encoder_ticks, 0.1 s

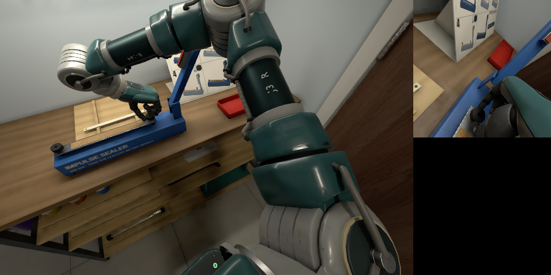R joints 116 25 -120 91 -85 105 -31, 549 -156 102, 0 0 -100, -5 -100 0, 13, tips 15 27 125, 15 67 125, 6 43 74, -10 40 66, -22 39 60. Torso joints 514. Base. Camera 114 -50 472, 51 -40 -77, -62 -79 0
3373,2333,678,3082,1085,3238,1694,13,15,27,125,15,67,125,6,43,74,-10,40,66,-22,39,60,514,0,0,2048

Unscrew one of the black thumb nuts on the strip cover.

3373,2334,678,3086,1083,3236,1691,0,16,40,121,17,56,123,6,43,71,-10,40,63,-21,39,57,514,0,0,2048
